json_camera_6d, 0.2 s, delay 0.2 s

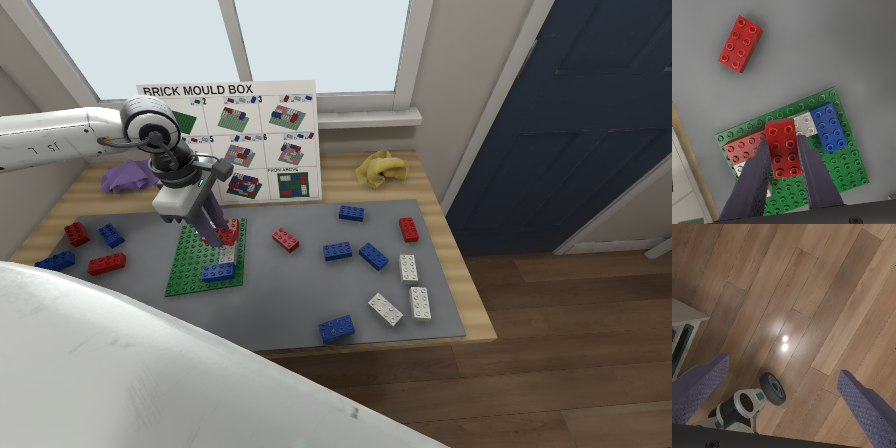R 539 317 270, 0 63 78, 39 72 -58, 128. L -254 22 560, 0 62 79, -7 78 -62, 30. Base. Head 22 51. Camera 530, 0 -63 -78
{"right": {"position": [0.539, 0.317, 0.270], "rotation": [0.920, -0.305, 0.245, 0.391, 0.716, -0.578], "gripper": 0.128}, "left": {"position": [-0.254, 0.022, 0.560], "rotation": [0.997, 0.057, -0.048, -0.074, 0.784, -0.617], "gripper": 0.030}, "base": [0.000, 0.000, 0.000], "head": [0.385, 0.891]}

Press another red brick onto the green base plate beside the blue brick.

{"right": {"position": [0.539, 0.318, 0.270], "rotation": [0.920, -0.306, 0.244, 0.391, 0.716, -0.578], "gripper": 0.128}, "left": {"position": [-0.311, 0.081, 0.528], "rotation": [0.989, -0.116, 0.089, 0.146, 0.769, -0.623], "gripper": 0.000}, "base": [0.000, 0.000, 0.000], "head": [0.383, 0.890]}
